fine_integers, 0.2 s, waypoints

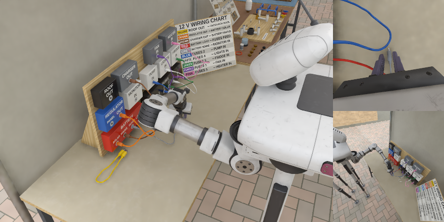R 673 -396 35, 11 -43 -90, -98 -21 -2, 24. Base. Camera 116 751 1051, 39 -69 -61, -88 -46 -4
67296,-39602,3529,21952,-17756,5274,2372,0,0,0

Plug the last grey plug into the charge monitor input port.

67244,-39589,2076,21881,-17821,5283,2372,48,-41,-1
